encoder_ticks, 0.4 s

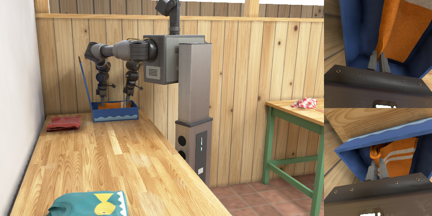R joints 89 2 -117 87 -56 -12 114, 544 -18 93, 21 9 -97, -85 50 -14, 9. L joints 90 10 -122 70 -54 4 -146, 632 138 93, 14 -4 -99, -86 49 -14, 9. Torso joints 816. Base. Camera -1193 1327 590, 69 -68 -24, -70 -71 0
3058,2076,716,3039,1407,1914,3345,9,3071,2163,663,2839,1434,2099,381,9,816,0,0,2048

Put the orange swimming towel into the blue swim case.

3039,2078,683,2988,1451,1921,3300,5,3035,2120,647,2738,1459,2124,347,5,811,0,0,2048
